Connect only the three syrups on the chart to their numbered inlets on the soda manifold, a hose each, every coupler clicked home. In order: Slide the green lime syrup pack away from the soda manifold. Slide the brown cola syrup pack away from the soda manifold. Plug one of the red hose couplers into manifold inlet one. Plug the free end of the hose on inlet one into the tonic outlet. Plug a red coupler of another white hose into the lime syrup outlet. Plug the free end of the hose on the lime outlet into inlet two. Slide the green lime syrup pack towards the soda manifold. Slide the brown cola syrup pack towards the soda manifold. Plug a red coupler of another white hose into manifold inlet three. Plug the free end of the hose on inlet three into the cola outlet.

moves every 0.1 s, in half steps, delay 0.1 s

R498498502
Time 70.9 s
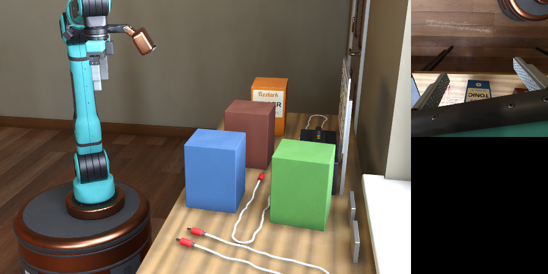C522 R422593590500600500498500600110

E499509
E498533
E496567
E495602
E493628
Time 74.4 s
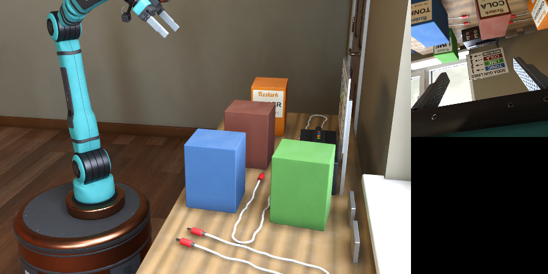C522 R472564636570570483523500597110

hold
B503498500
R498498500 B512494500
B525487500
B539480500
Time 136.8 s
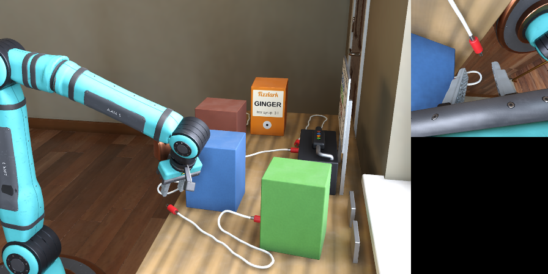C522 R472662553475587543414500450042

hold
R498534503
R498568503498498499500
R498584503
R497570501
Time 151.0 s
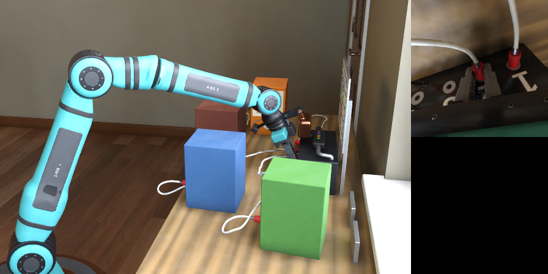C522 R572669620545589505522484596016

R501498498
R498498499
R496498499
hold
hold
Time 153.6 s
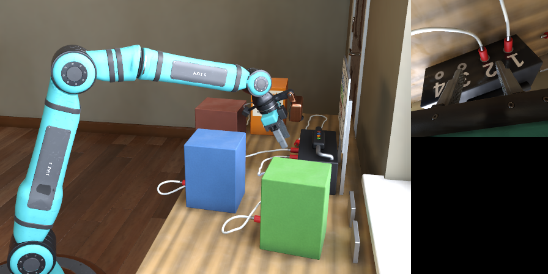C522 R563653616545589503525484595054

R481430367500546513500
R477436357501552515500
R477438350502554514500
R473442350504556516500
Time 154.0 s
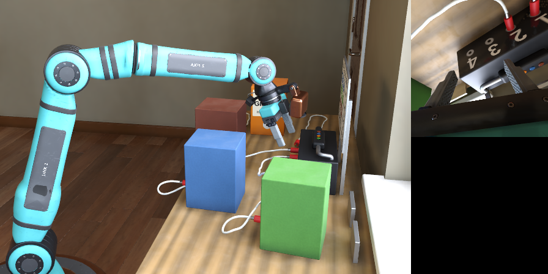C522 R560641594538592492552486584080

R475442348504554517500
R476444358504552515500
R484458398502538511500
R489476444
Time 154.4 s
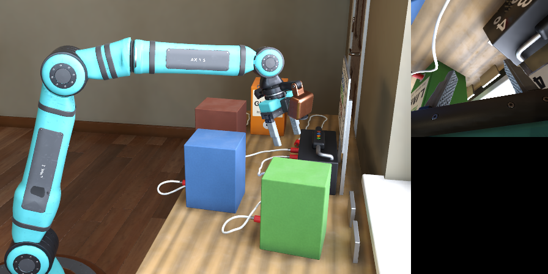C522 R556632570526595486576489565080

hold
hold
hold
hold
hold
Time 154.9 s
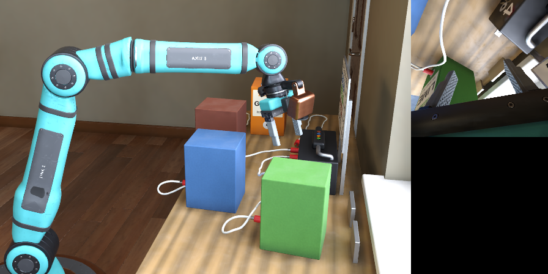C522 R556630566523596484579491560080

hold
R499498502
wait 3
R494488475502510501500
R489478449505520504500
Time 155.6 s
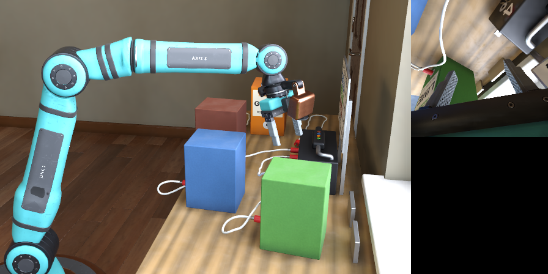C522 R556630566523596484579491560080

R484468414507532508500
R481464390509540508500
R479466371510548511500
R477472362510554510500
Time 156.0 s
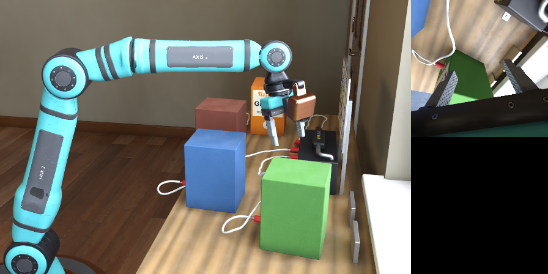C522 R554626552517597484589492545080

R478480356511556509500
R479488354512556509500
R477494355514556508500
R478500356515558509500
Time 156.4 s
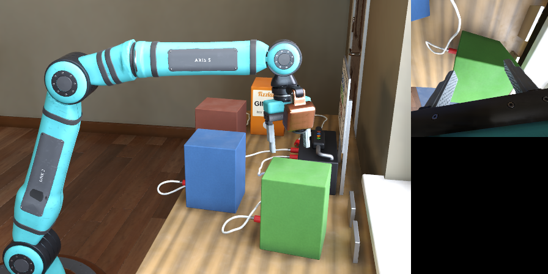C522 R550623529508599488599494514080

R477504357515556508500
R477506362514554506500
R480514375512550503500
R483520393510544503500
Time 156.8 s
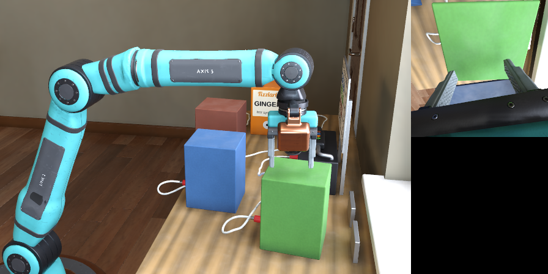C522 R547624506501600496598498482080

R489544429506530501500
R493568460
R496586487500506500500
R496592499
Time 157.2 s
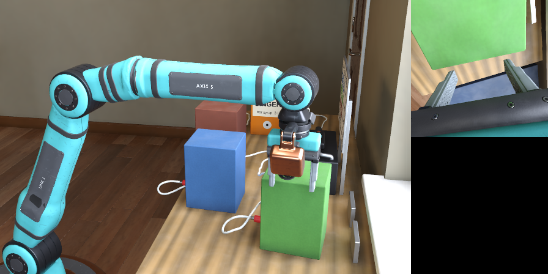C522 R545630494500600500594500466080

R496588501
R497578503
R497552503
hold
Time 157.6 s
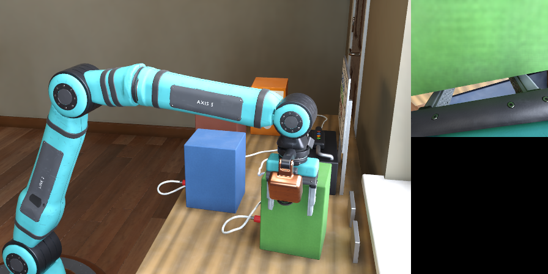C522 R545647494500600500594500466080

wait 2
R498498501
hold
R500498506
R501496515
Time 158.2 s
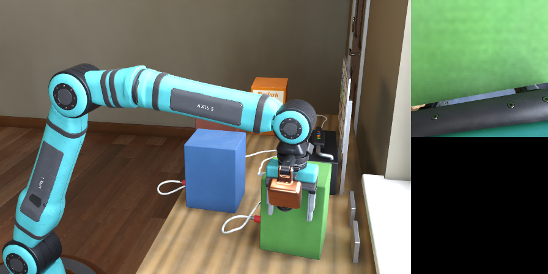C522 R545649494500600500594500466080

R506496528
R510496539
R516496550
R519498557
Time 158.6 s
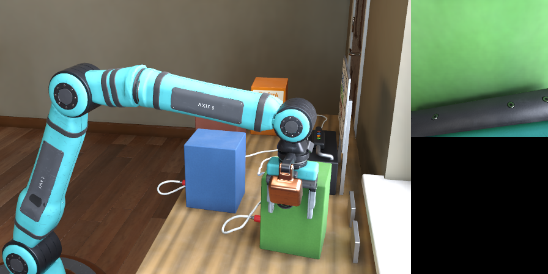C522 R546649497500600500594500466081

R521496563
R521496563
R520496561
R520496561
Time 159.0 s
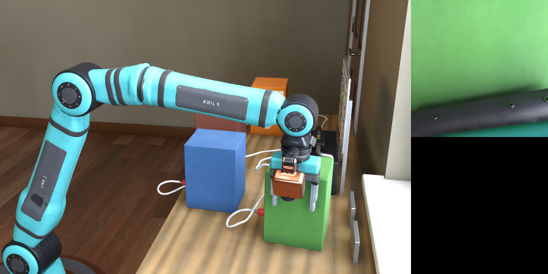C522 R549649505500600500594500465080

R519498561
R519498561
R519498561
R521498561
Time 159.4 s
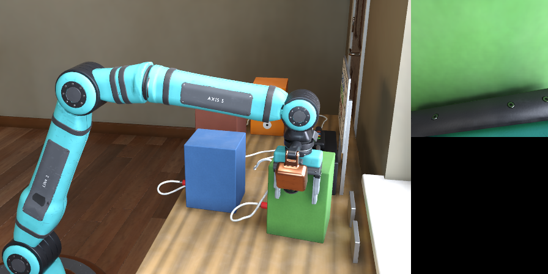C522 R552649514500600500594500465080

R517498551
R511498536
R504498516
R495498498
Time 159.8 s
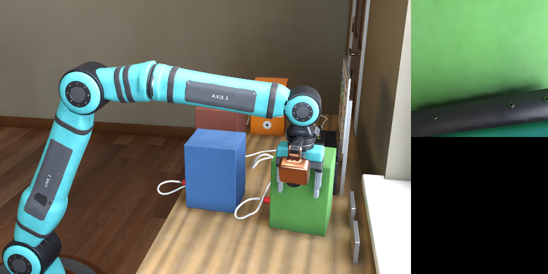C522 R555649521500600500594500465080

R492498490
hold
R495496493
hold
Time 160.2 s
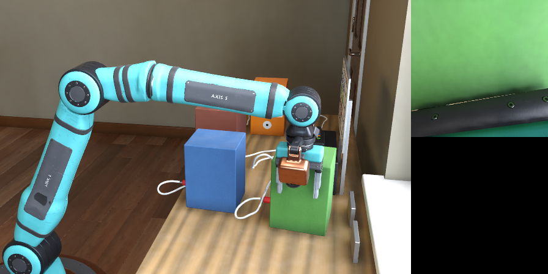C522 R554649520500600500594500466080

hold
hold
R498470501
R496444501500498500500
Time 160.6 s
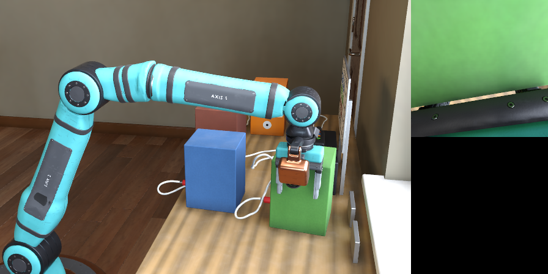C522 R554649519500600500594500466080

R494420500
R489412500498496501500
R489408498498494501500
R480410497496490501500
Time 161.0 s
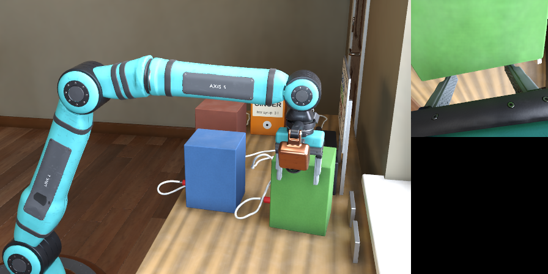C522 R553637519500600499594500467080

R453428487490476501500
R420450476484460503500
R391464463476444503500
R375472457472436502500
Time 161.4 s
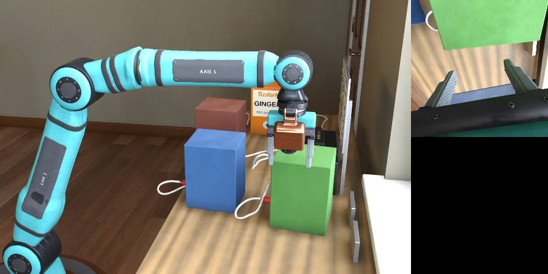C522 R546626516499600493598500481080

R366472455470430500500
R364472455468428498500
R362472455468426494500
R365472454469428491500
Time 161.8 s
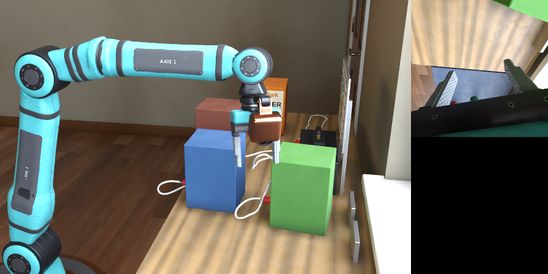C522 R524622509505597478598500521080

R371474455472430488500
R377474457475434486500
R389476462478438486500
R402478468481446485500
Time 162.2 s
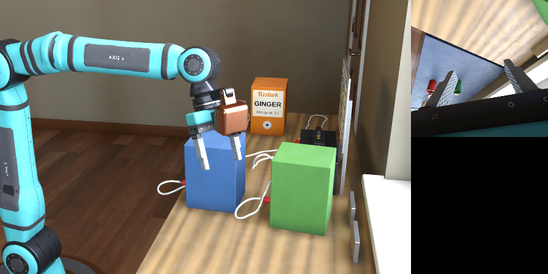C522 R504618501522592468582500557080

R417482474483454487500
R431486481487462488500
R455490488492476491500
R476494494
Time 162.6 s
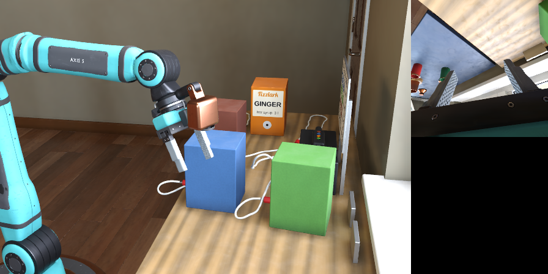C522 R491616497537587468564501577080

R492498499499496498500
hold
hold
hold
B500501500
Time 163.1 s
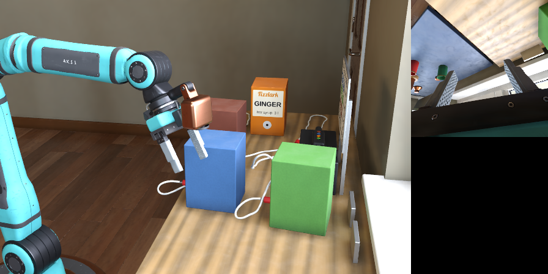C522 R489615496540586469561501579080

B501506500
B503514500
B505522500
B507529500
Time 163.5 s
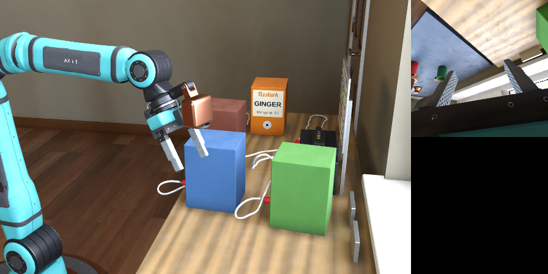C522 R489615500540586469561500579080

B509535500
B510542500
B512549500
B513555501
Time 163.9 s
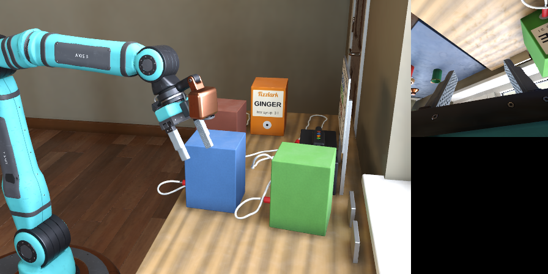C522 R493615515540586469561500579080

B514559501
B515564500
B516568500
B517571500
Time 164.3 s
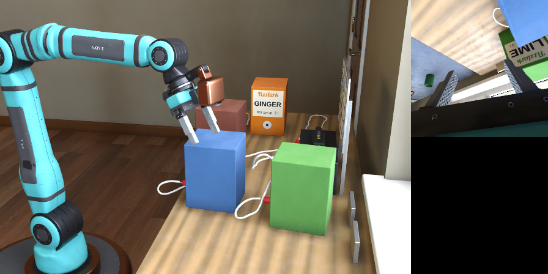C522 R498615539540586469561500579080

B517573501
B517575501
B517576501
B518576500
